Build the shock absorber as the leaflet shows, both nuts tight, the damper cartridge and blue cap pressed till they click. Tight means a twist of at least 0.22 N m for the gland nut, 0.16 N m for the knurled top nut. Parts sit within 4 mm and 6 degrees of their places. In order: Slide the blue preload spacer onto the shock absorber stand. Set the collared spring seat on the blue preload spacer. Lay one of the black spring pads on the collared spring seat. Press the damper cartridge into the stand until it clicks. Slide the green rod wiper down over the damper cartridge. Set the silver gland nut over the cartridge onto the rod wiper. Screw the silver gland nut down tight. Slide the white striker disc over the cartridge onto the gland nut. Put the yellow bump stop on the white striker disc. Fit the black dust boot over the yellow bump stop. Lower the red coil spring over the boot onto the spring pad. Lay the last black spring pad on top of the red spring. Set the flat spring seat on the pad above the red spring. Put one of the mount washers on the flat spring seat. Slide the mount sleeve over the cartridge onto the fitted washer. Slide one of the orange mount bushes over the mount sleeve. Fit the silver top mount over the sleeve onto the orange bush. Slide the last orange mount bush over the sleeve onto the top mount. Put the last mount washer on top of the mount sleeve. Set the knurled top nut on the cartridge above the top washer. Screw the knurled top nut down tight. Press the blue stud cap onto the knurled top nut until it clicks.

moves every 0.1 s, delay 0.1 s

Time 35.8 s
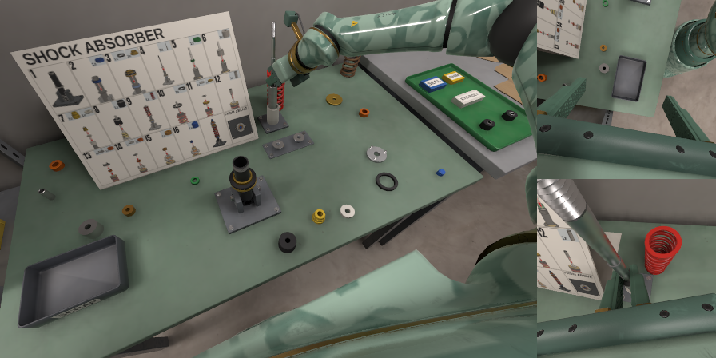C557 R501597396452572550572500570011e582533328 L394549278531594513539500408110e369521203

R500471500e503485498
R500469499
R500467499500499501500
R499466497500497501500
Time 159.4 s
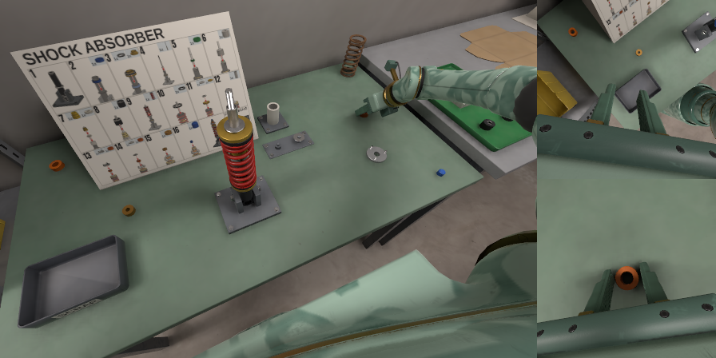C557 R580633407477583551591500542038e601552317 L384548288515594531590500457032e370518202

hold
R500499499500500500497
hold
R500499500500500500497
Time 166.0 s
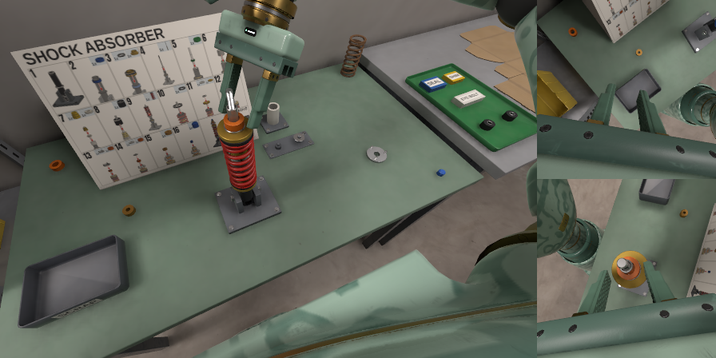C557 R489563321467584457421500561048e578521329 L384548288515594531590500457032e370519202

R551526524506512494500
R551529523506513493500
R552532523506513493500
R552533522506513493534
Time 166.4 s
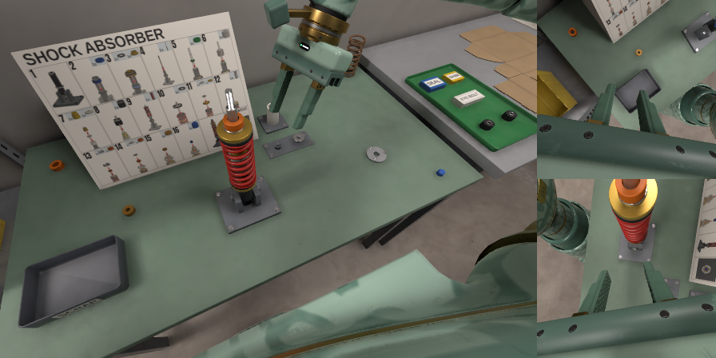C557 R510574332468590471433500575048e595524322 L384548288515594531590500457032e369519202

R551534521505513492500
R551535521505513491500
R551535522505513491500
R550535521504513492500
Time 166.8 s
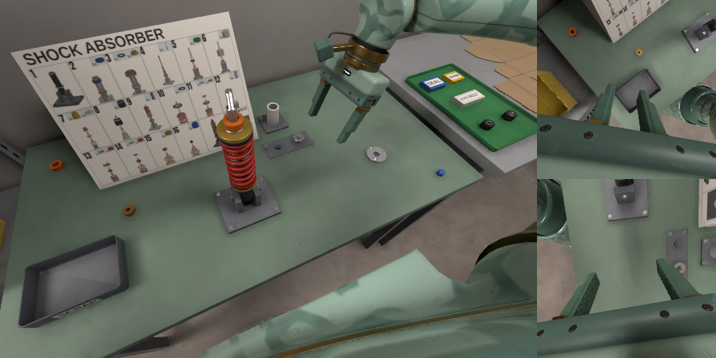C557 R532589342473595484449500586082e609529313 L384548288515594531590500457032e369519202

R550536520504513492500
R550537520503513491500
R550538520503513490500
R550539520503513490500
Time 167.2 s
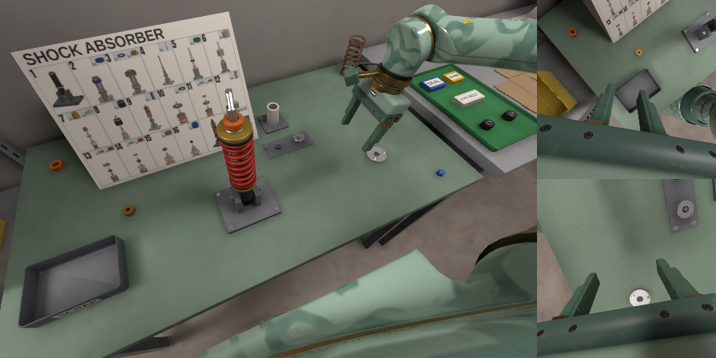C557 R554605351483598494467500595082e615534306 L384548288515594531590500457032e369519202

R548539519503513491500e501505499
R544538516502512492500
R533532512502509493500
R520525507501506494500
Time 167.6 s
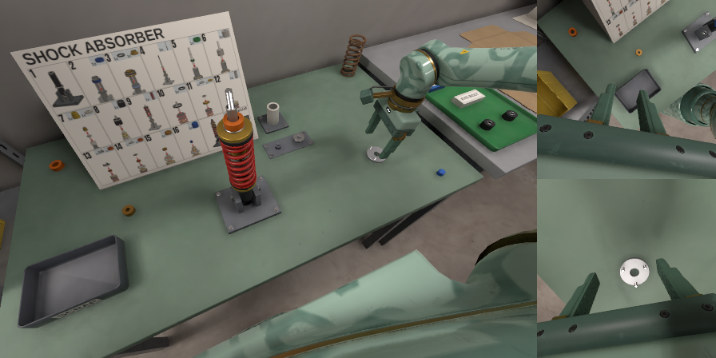C557 R575622359495600499486501599082e616537306 L384548288515594531590500457032e369519202

R509513504501504497500
hold
hold
R500500500
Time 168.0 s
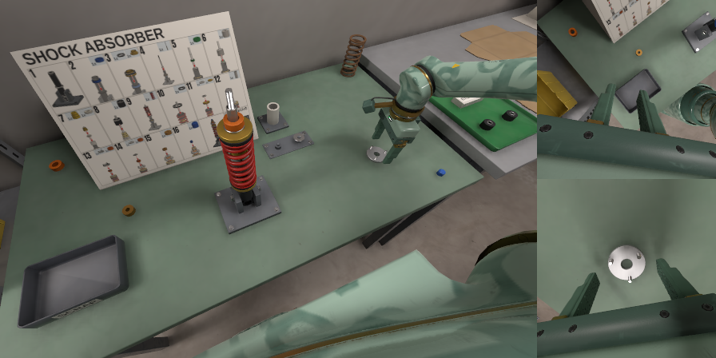C557 R581628361500600500493500600082e615539307 L384548288515594531590500457032e370518202

R500501500
R498506500
R497512500
R498515500
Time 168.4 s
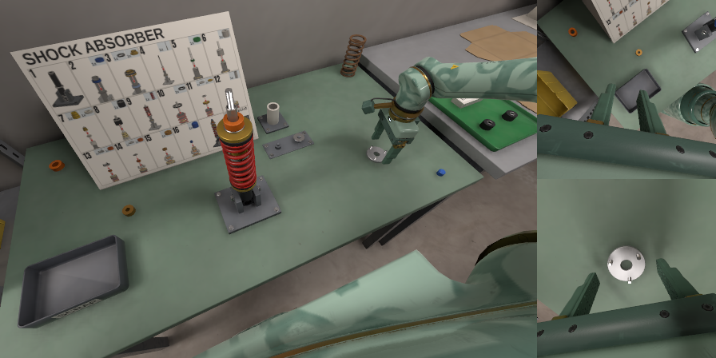C557 R580630361500600500492500600082e614539308 L384548288515594531590500457032e369518202

R499513500500500500460
R500507500500500500460
R500502500500500500460
R500500500500500500490
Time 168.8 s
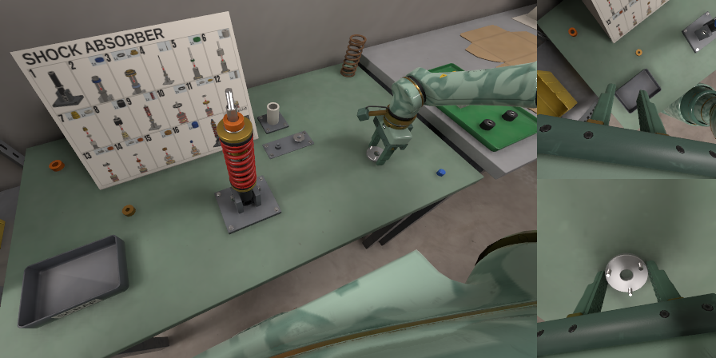C557 R580635361500600500492500600057e612541310 L384548288515594531590500457032e370518202

R500500499500500500490
R500500499501500500490
hold
hold
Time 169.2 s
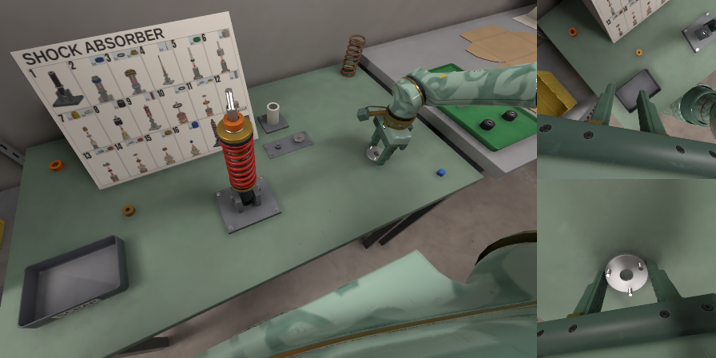C557 R580635361500600500492500600057e612541309 L384548288515594531590500457032e370518202

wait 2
R498489499
R494477497
R483465492500501500500
R473456486499502500500
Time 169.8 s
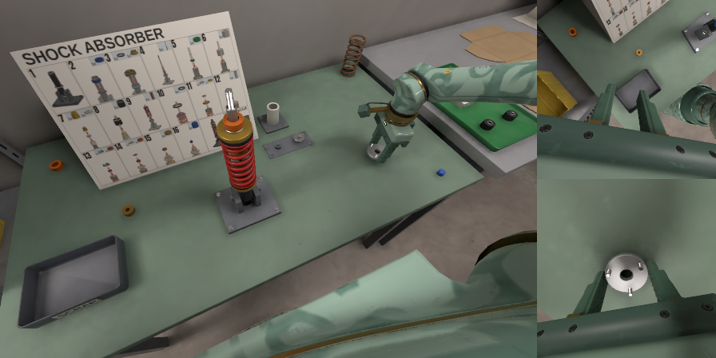C557 R578630361500600500492500600057e614539308 L384548288515594531590500457032e369518202

R466453483499503500500
R462453481
R461455481500502500500e493485507
R460456481500503500500
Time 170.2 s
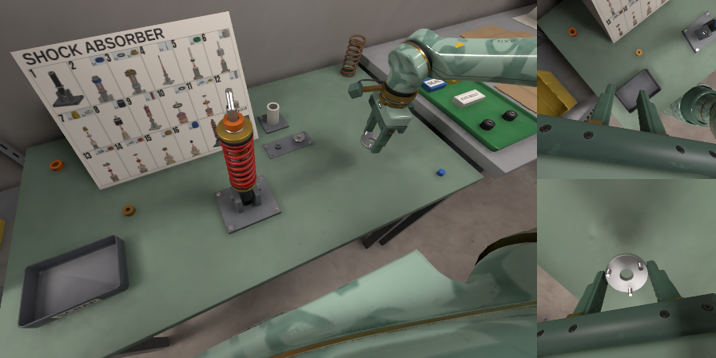C557 R564610354500600500496500600057e616535306 L384548288515594531590500457032e369518202

R460456480499503500500
R459456479499502499500
R458456480499502500500
R458457479499502500500
